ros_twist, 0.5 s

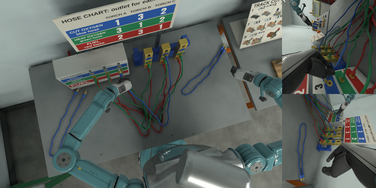R 448 -407 255, 57 -30 -77, 48 88 0, 10, tips 15 29 124, 15 65 125, 6 43 75. L 563 170 205, 65 -1 -76, 2 100 0, 0, tips 16 -39 125, 16 -56 127, 6 -45 63. Base. Camera 269 159 1274, 18 -6 -98, -27 -96 0

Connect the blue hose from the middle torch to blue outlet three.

right_twist: {linear: {x: 0.000, y: 0.000, z: 0.000}, angular: {x: 0.00, y: 0.00, z: 0.00}}
right_gripper: {position: 0.010}
right_thumb: {thumb_x: 0.000, thumb_y: 0.000, thumb_z: 0.000}
right_index: {index_x: 0.000, index_y: 0.000, index_z: 0.000}
right_middle: {middle_x: 0.000, middle_y: 0.000, middle_z: 0.000}
left_twist: {linear: {x: 0.009, y: 0.002, z: -0.002}, angular: {x: -0.01, y: 0.27, z: -0.07}}
left_gripper: {position: 0.000}
left_thumb: {thumb_x: 0.000, thumb_y: 0.000, thumb_z: 0.000}
left_index: {index_x: 0.000, index_y: 0.000, index_z: 0.000}
left_middle: {middle_x: 0.000, middle_y: 0.000, middle_z: 0.000}
cmd_vel: {linear: {x: 0.000, y: 0.000}, angular: {z: 0.000}}
